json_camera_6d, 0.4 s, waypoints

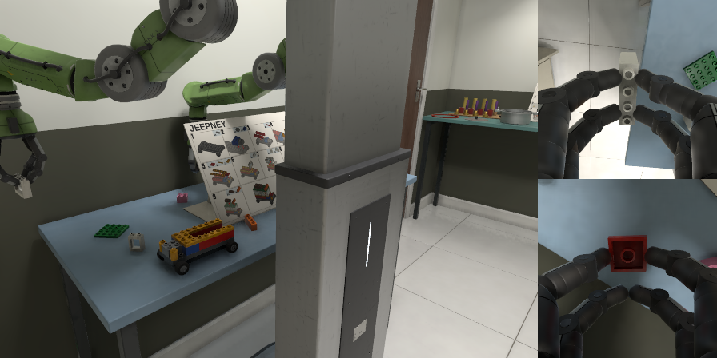R -234 -31 1195, 0 95 31, -13 31 -94, 27, tips 19 -20 146, 18 22 146, -18 9 142, -18 -7 142. L -546 -3 753, -1 95 31, 66 -23 72, 9, tips 18 13 145, 18 -12 145, -18 -12 145, -18 13 145. Base. Camera 413, 0 -95 -31
{"right": {"position": [-0.234, -0.031, 1.195], "rotation": [0.992, 0.040, -0.122, -0.129, 0.311, -0.942], "gripper": 0.027, "thumb": [0.019, -0.020, 0.146], "index": [0.018, 0.022, 0.146], "middle": [-0.018, 0.009, 0.142], "ring": [-0.018, -0.007, 0.142]}, "left": {"position": [-0.546, -0.003, 0.753], "rotation": [-0.753, -0.207, 0.625, 0.658, -0.227, 0.718], "gripper": 0.009, "thumb": [0.018, 0.013, 0.145], "index": [0.018, -0.012, 0.145], "middle": [-0.018, -0.012, 0.145], "ring": [-0.018, 0.013, 0.145]}, "base": [0.000, 0.000, 0.000]}

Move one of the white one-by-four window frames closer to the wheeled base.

{"right": {"position": [-0.230, -0.176, 1.134], "rotation": [0.985, 0.053, -0.163, -0.171, 0.305, -0.937], "gripper": 0.012, "thumb": [0.019, -0.012, 0.144], "index": [0.018, 0.008, 0.142], "middle": [-0.018, 0.009, 0.142], "ring": [-0.018, -0.007, 0.142]}, "left": {"position": [-0.546, -0.003, 0.753], "rotation": [-0.753, -0.207, 0.625, 0.658, -0.227, 0.718], "gripper": 0.000, "thumb": [0.018, -0.004, 0.137], "index": [0.018, 0.015, 0.130], "middle": [-0.018, 0.017, 0.128], "ring": [-0.018, -0.016, 0.128]}, "base": [0.000, 0.000, 0.000]}
